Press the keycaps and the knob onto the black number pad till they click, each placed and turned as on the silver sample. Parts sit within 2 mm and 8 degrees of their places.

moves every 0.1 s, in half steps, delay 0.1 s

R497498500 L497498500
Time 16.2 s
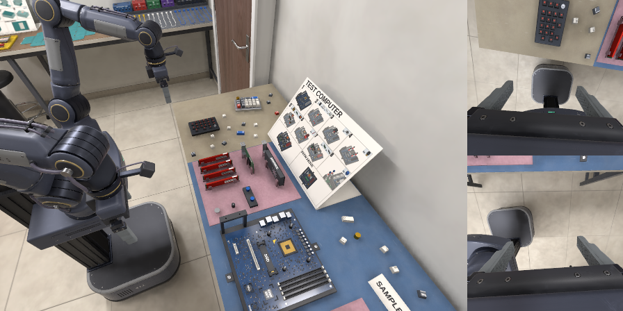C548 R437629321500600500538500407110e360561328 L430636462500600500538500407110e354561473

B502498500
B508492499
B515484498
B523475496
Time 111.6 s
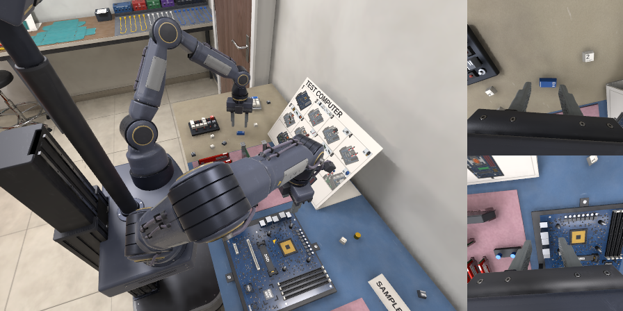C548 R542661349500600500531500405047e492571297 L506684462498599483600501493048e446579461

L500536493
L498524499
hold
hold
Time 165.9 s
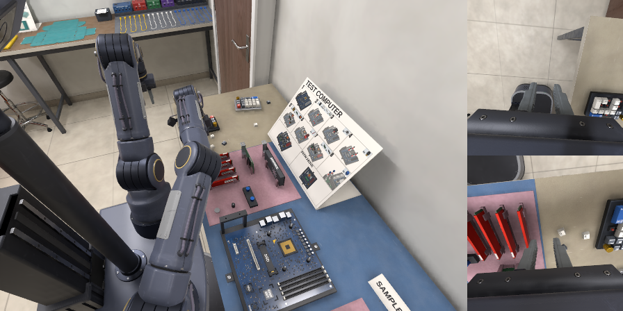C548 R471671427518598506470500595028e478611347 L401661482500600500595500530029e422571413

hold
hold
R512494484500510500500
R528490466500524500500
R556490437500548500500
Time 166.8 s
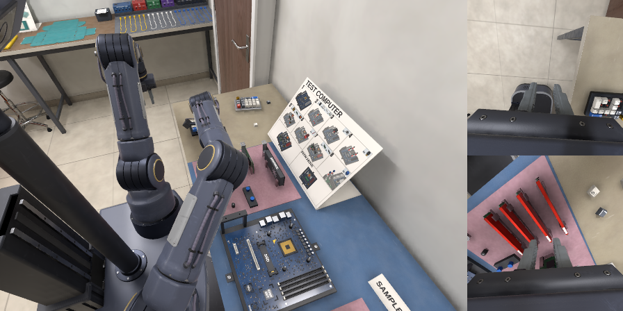C548 R489670408519598497521499598028e494600336 L401661482500600500595500530029e422571413

R591498393499580502500e567468428
R590498395499578502500e559470426
R589498397500576500500e550472425
R591498393498578499500
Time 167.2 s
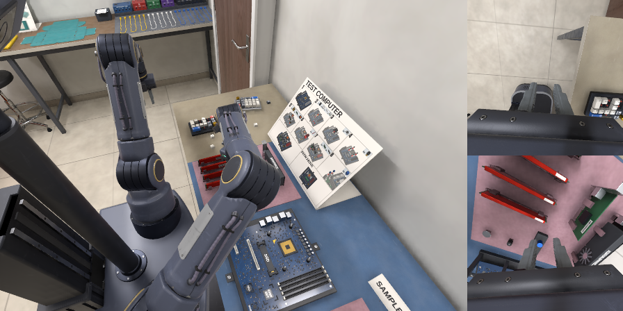C548 R510670383513598487575499566028e511590316 L401661482500600500595500530029e422571413

R589498397497576500500
R589498397499576502500
R589498397500576500500
R588498394500576500500
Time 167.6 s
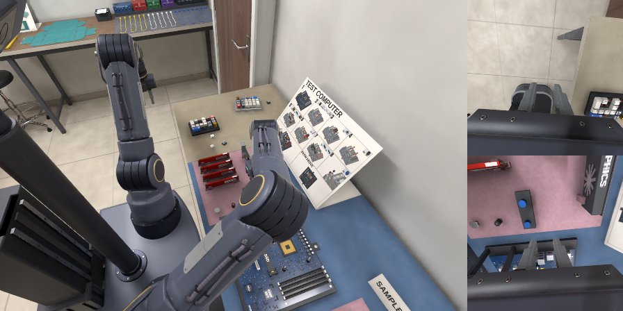C548 R530670361503598482599500515028e518585299 L401661482500600500595500530029e422571413

R586498397500576500500
R590498395500578500500e522496429
R588498398500574500500e521500433
R588498398500574500500
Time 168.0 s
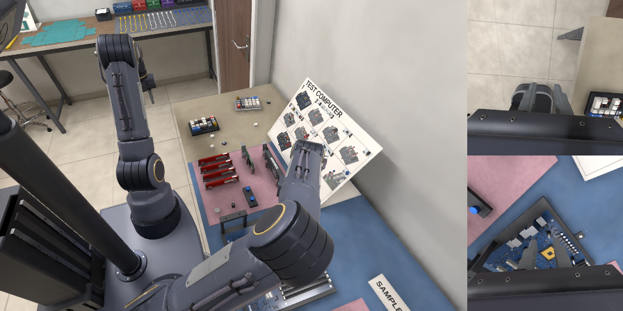C548 R548670340493598483592500460028e522584284 L401661482500600500595500530029e422571413

R589498397500576500500
R590498395500578500500
R588500398500574500500
R590500395500576500500
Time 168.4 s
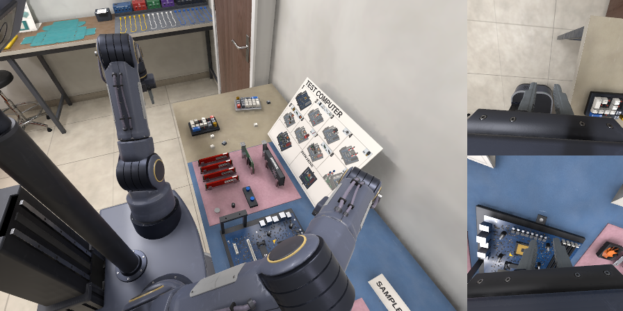C548 R568670318484598490556500417028e524585272 L401661482500600500595500530029e422571413

R588498398500576500500
R590498395500578500500
R590500395500576500500
R588500398500574500500
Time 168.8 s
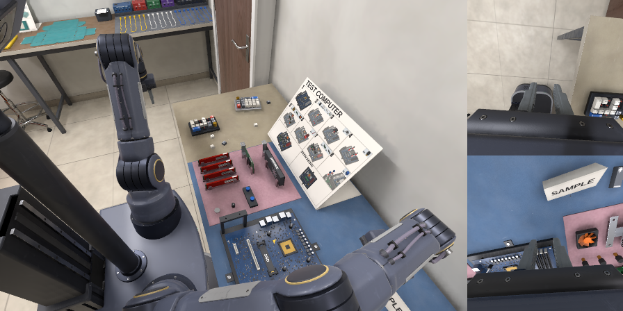C548 R584670300481598498510501401028e528589267 L401661482500600500595500530029e422571414

R589502397498576499500
R582508402498572499500
R573518415500562500500
R550528440501542498500
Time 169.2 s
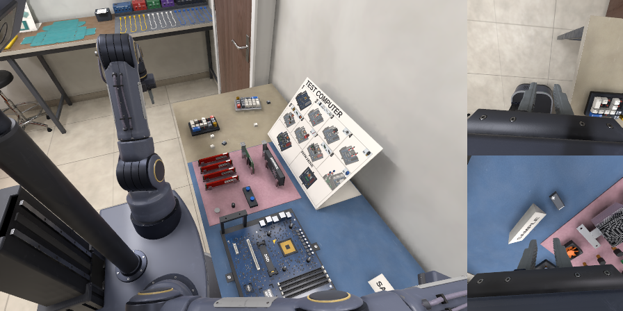C548 R604672277483598509453500412028e537605262 L401661482500600500595500530029e422571414

R527534468501522498500
R510522487498510499500
hold
hold
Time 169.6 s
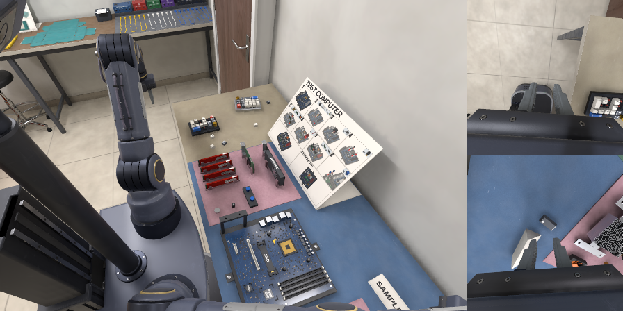C548 R608677273484598511443500418028e539611261 L401661482500600500595500530029e422571413

hold
R498500499
hold
R497500498501494498500
R496500495501482498500
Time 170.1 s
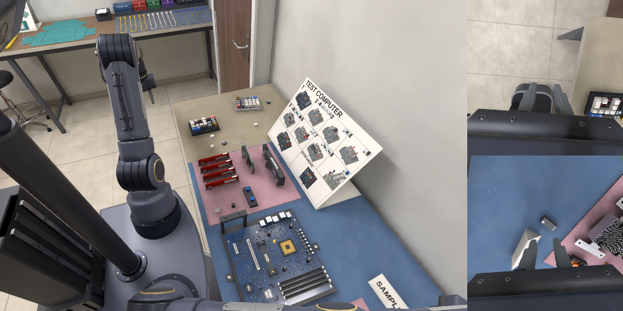C548 R608677273484598510445500417028e539611261 L401661482500600500595500530029e422571414

R497500490500460500500
R500500487500434500500
R501510486500418500500
R501530486500418500500
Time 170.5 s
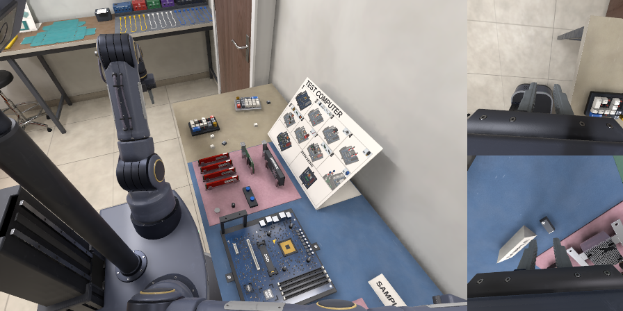C548 R608677270482598504484501401028e541614263 L401661482500600500595500530029e422571414

R500544487500434500500
R499544492500460500500
R499540494500482500500
R500538497
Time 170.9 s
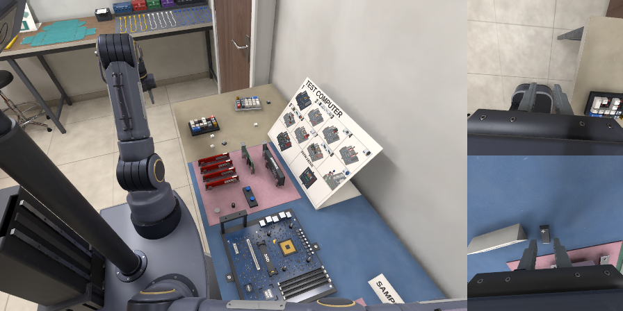C548 R608687269481598497517501402028e542618263 L401661482500600500595500530029e422571414

R498528499
hold
hold
hold
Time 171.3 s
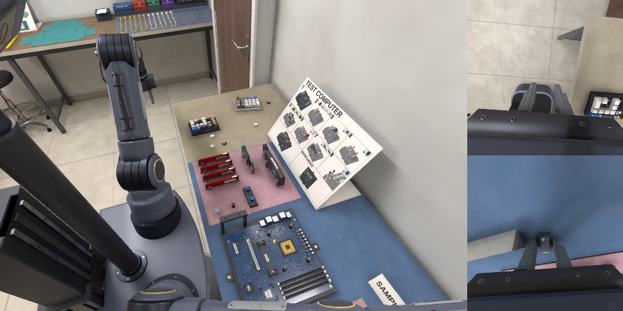C548 R608691269481598497518501402028e542620263 L401661482500600500595500530029e422571413

hold
R498500499
hold
hold
R498500499
hold
hold
R497500500500500500488
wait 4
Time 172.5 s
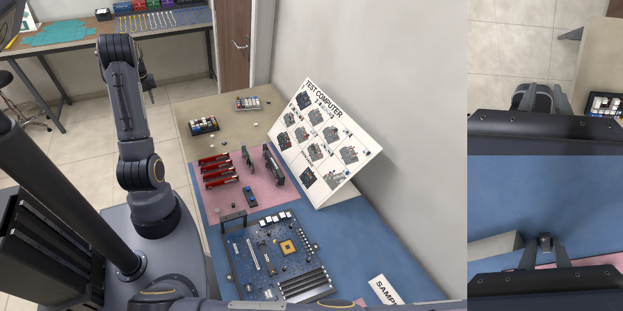C548 R608691269481598497517500402018e542620263 L401661482500600500595500530029e422571414

hold
R498496499
R497480498
R498458496500500497500
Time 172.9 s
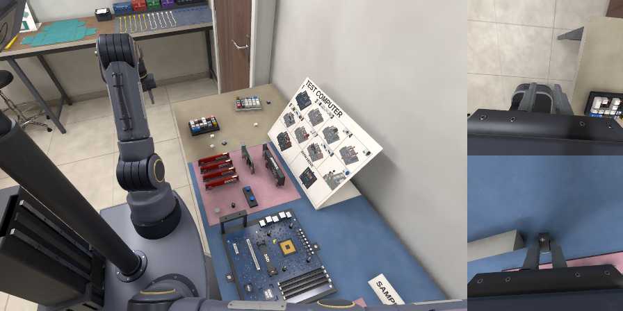C548 R608690269481598497518500402018e542620264 L401661482500600500595500530029e422571414

R498434496502500487500e477434475
R500420497504500475500
R497426498505500474500
R496444499504500478500
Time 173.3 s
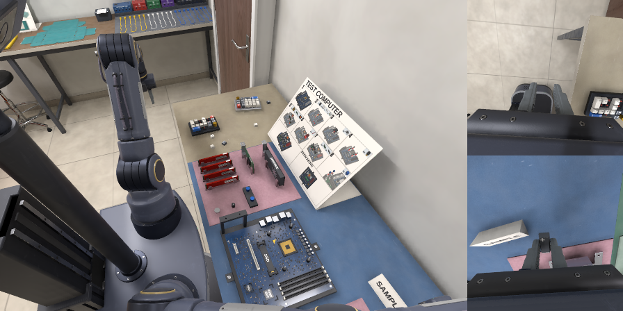C548 R608677269493600498518500402018e537607259 L401661482500600500595500530029e422571414

R498470499
hold
R500500500
hold
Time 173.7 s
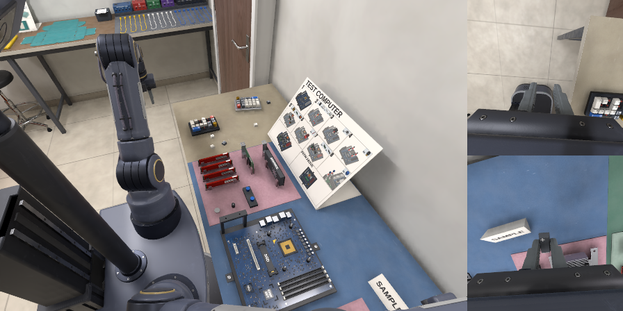C548 R608672269500600500518500402018e532598256 L401661482500600500595500530029e422571414

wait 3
R498496496
hold
hold
R498500499
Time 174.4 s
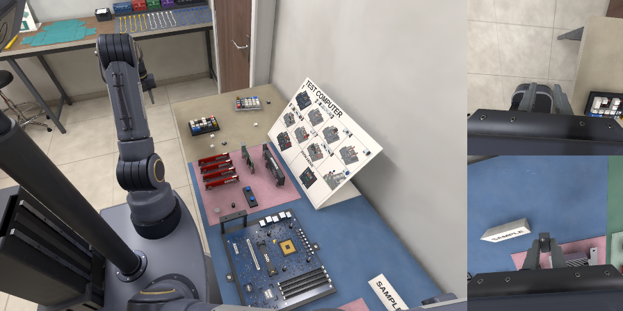C548 R608671269500600500518500402018e532597256 L401661482500600500595500530029e422571414

hold
B500503500
B500511500
B500524499
B500536499
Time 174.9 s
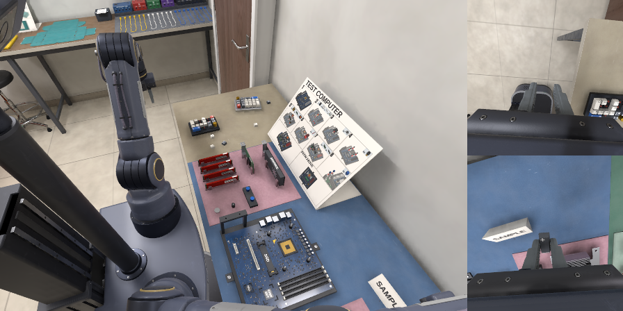C548 R607672271500600500518500402018e532597258 L400661484500600500595500530029e422571415

B500547499
B500556499
B500561498
B500565498
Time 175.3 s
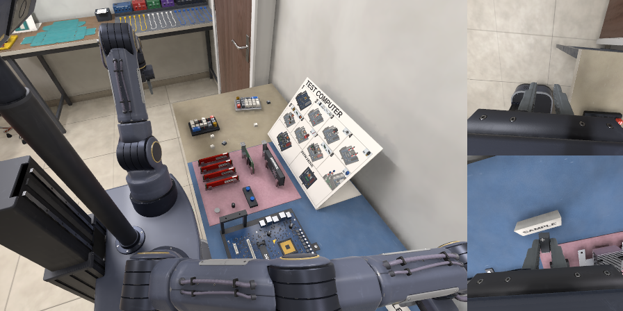C548 R599671294500600500517500401018e523597281 L393661508500600500595500530029e414571439

B499565498
B499563498
B500560499
B500553499
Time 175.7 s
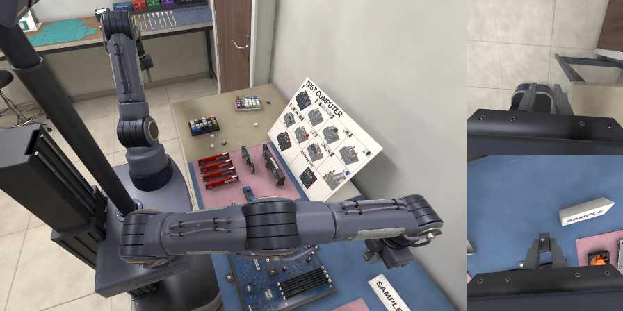C548 R590671318500600500517500401018e515597306 L386661534500600500596500530029e406571465

B500543499
B500532499
B500519500
hold
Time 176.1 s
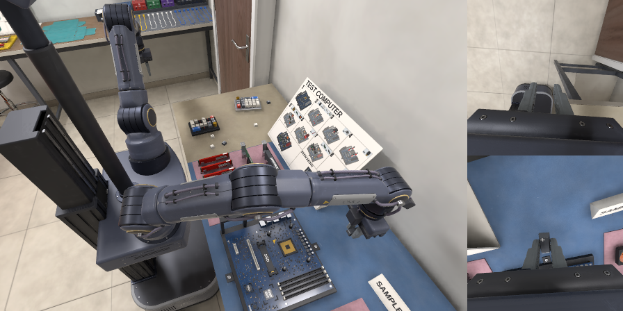C548 R586671331500600500516500401018e510598319 L382661547500600500596500529029e402571478

hold
hold
hold
hold
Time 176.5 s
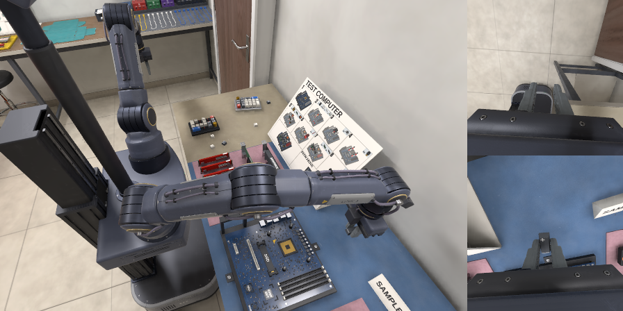C548 R586671331500600500516500401018e510597320 L382661547500600500596500529029e402571479

hold
hold
R487472510
R471448528
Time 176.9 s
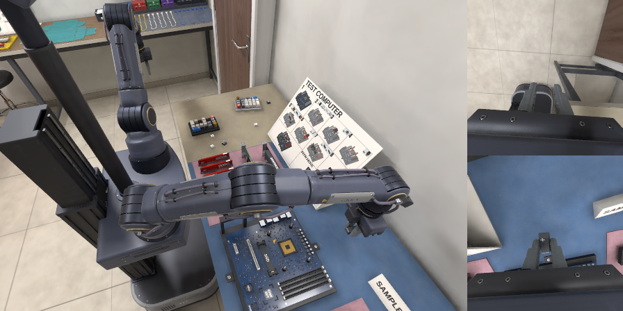C548 R585670332500600500516500401018e509596320 L382661547500600500596500529029e402571479

R445454559500498503500
R424482580499496504500
R413496592499496504500
R410498592499498504500
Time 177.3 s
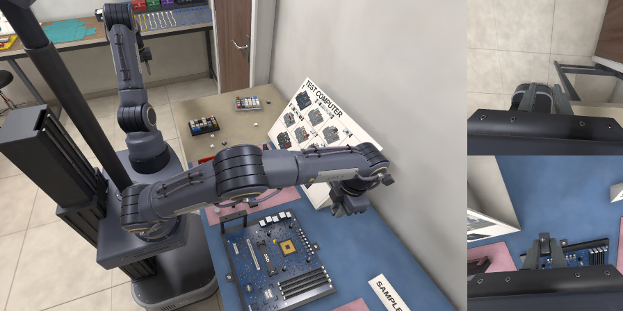C548 R574664345498600499518500402018e504587322 L382661547500600500596500529029e402571479

R410498595499498504500
R409498597499496504500
R409498594501496506500
R413498592
